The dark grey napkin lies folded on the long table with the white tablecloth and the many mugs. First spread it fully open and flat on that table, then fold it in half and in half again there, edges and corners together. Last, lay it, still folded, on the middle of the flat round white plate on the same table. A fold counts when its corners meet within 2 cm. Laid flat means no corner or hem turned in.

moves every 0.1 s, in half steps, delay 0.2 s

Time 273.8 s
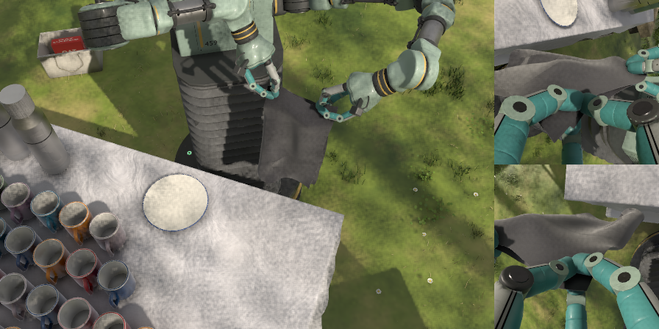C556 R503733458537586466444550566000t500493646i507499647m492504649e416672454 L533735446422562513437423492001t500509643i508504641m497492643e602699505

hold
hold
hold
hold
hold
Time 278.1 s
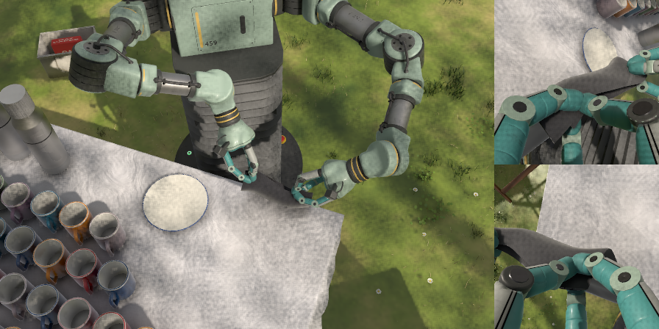C556 R487767418529580447439558553000t500493646i507499647m492504649e407691444 L517768405418558498442419510001t500509643i508504641m497492643e582719475

R473490445494500501500 L475490445490496500500
R475490445494500501500 L473490445490498500500
R475488445494500501500 L475488443490498498500
R477490447493500503500 L477488447490498498500
R482492462 L482492462
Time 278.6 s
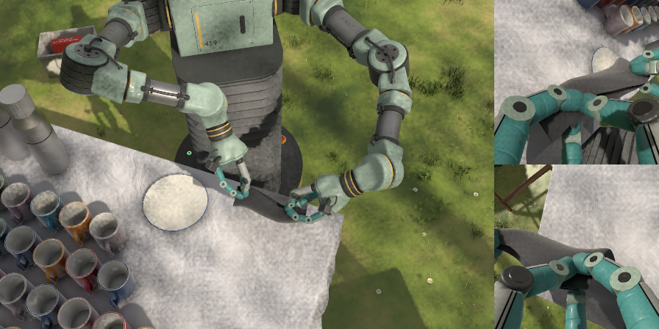C556 R482765406528578444438560551000t500493646i507499647m492504649e401692445 L512767393418557493442420514001t500509643i508504641m497492643e573721467

hold
L496496497498498500500
R498496502
hold
hold
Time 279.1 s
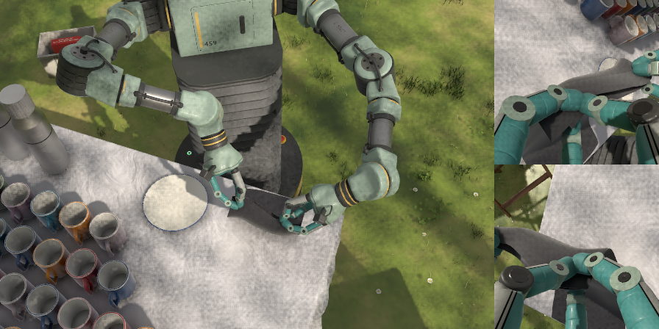C556 R480765399528577442437560550000t500493646i507499647m492504649e399693445 L509766387419558491442420516001t500509643i508504641m497492643e564722462

hold
hold
hold
hold
hold
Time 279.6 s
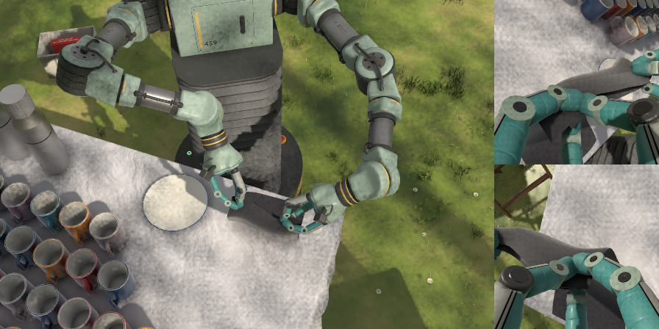C556 R480765399527577442437560550000t500493646i507499647m492504649e399693445 L509766387419557490442420516001t500509643i508504641m497492643e565722463

hold
R491516503498500500500 L491516503498500502500
R483536503 L484536501495500503500
R477554502496500501500e494536489 L478554500495502505500
R475558502e494538489 L476560500495502507500
R475558502496500501500 L475560502493502507500
R477558506496500501500 L479558506491504505500
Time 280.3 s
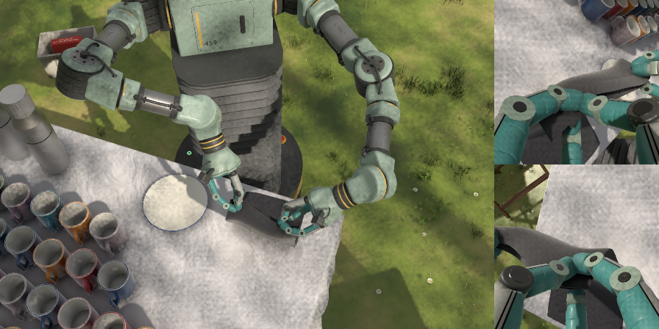C556 R478769399527576441437560549000t500493646i507499647m492504649e398696444 L507771386418556490443420518001t500509643i508504641m497492643e564725462

R486550522497496508500 L486550524486510500500
R497544540498490514500 L499544542479520492500
R507536554499486520500 L508538558474526485500
R510534561498484522500 L514534563470528483500
R513532557499486520500e546494494 L514530559472526483500
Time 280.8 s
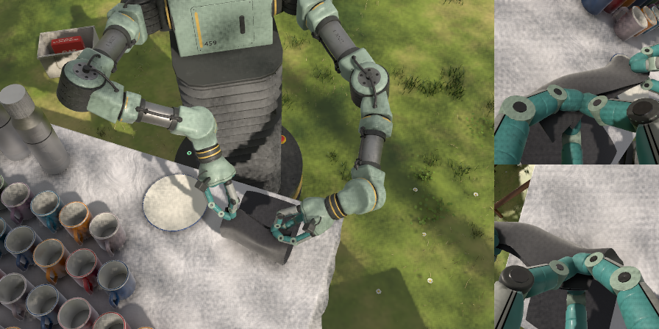C556 R474781401526576440434559547000t500493646i507499647m492504649e398702442 L504783388416554491446420527001t500509643i508504641m497492643e564734463

R512528549499488516500 L513526553476524486500e531494518
R513526543500488514500 L514524547478522488500
R511524540500490514500 L515524545480522488500
R513524543499488516500 L515524545480522488500
R513526543499490516500 L515526545480522488500
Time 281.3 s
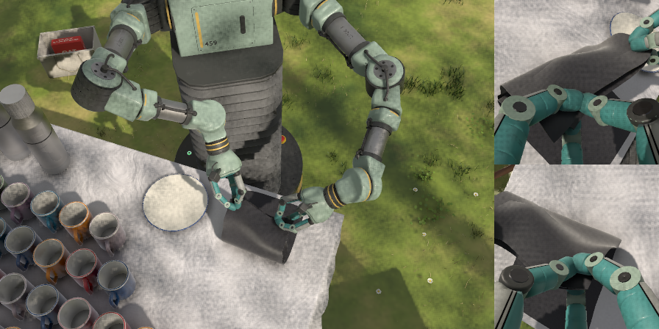C556 R477788411521578442423550539000t500493646i507499647m492504649e407701441 L507789400421561495445433550001t500509643i508504641m497492643e573733468

R515530545499488516500 L517530545480522488500
R515538545501488516500 L516538547478522486500
R515544545501486516500 L518544548476524486500
R515546543499488518500 L518546548476524486500
R514546539499488516500 L515544541478522486500
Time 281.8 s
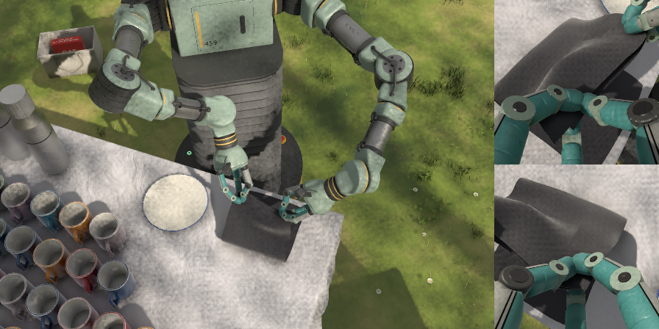C556 R480794420517580443415541533000t500493646i507499647m492504649e417702440 L510796408426567497449446567001t500509643i508504641m497492643e579733472

R510544534500490514500e553526499 L514544535482520489500
R509542528500490512500e545526500 L511542530484516489500
R506540525500492510500e540526501 L510540526485514491500
R503530519 L507528519489510494500
hold
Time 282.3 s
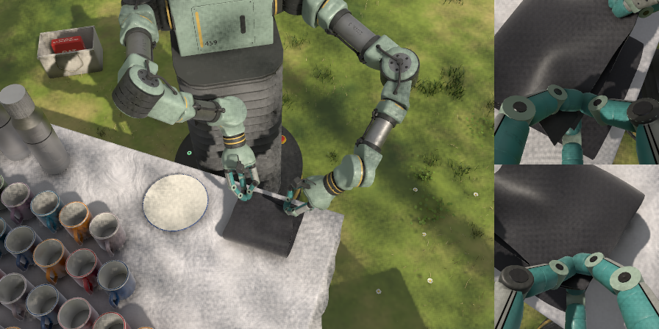C556 R483804427513582444409532525000t500493646i507499647m492503649e429707440 L513806416431572498457461582001t500509643i508504641m497493643e583735476

L501504504
hold
hold
hold
hold
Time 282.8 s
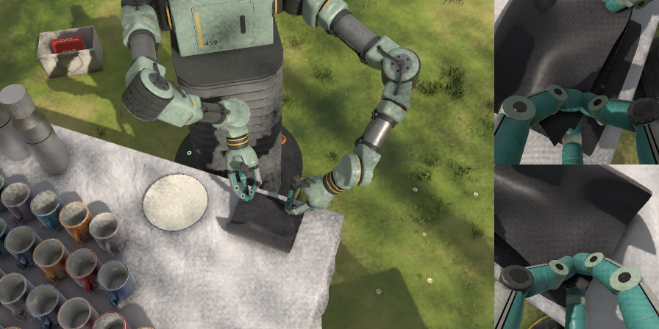C556 R484808429511582444407529524000t500492646i507499647m492503649e433710440 L514810419432574497460466585001t500509643i508504641m497493643e585737477

hold
R499502508 L503502507500490498500
R502510514 L504510513500480498500
R503516521 L507514519500472498500
R505516521 L509516520500470500500
R505514521 L509514520500472500500e521494520
R503512519 L509514518500476500500
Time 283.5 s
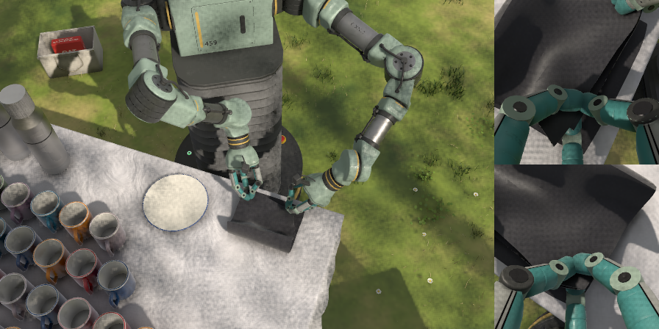C556 R485810431511582444407529524000t500492646i507499647m492503649e434711440 L515812421434574491452467581001t500509643i508504641m497493643e587736479

R503512519 L507512515500478500500
R501510518 L507510515500480500500
L506506511500484500500
hold
hold
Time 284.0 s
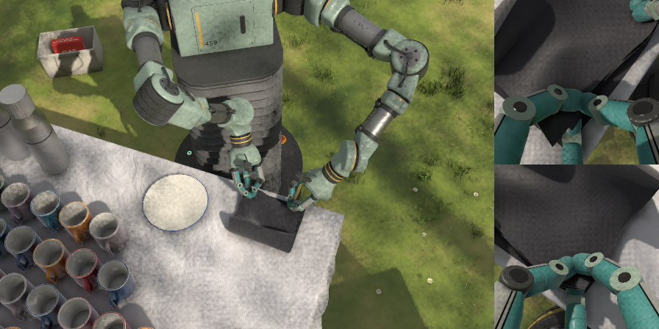C556 R486813435511582444407529524000t500492646i507499647m492503649e437715440 L516815424435574481440466572001t500509643i508504641m497493643e591735483

R497498504
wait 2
R496496497t500525483i467485470m536480467 L496492497t500482488i477509483m521518479
R495496493t500515491i479492484m524488482 L493488495t500492495i489502494m509511491
R494496489t500496499i501504497m501501495 L491484492t500504502i504494504m494502501
R494496487t500497500i502505499m499501497 L493484493t500509503i510490505m487498503
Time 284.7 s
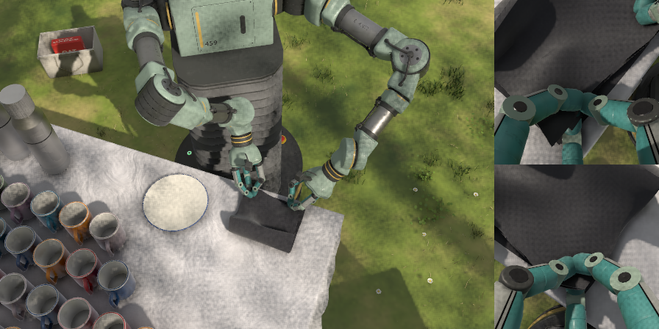C556 R486813435511582444407529524000t500492646i507499647m492503649e438715440 L516815424436574479438466571001t500509643i508504641m497493643e592735484

R496494489t500488501i510510500m492505497 L495486495t500512503i514487506m483496503
Rt500492502i507508501m495503499 L496488499t500508502i508487504m488496503
R500492498t500487500i512510500m489507499 L498490502t500506501i505491502m492496501
R500492502t500496500i504503500m496503500 L501490504t500503500i502495500m497498500
R499492506t500493500i507503500m493504501 L505492505t500505500i504497500m496497500
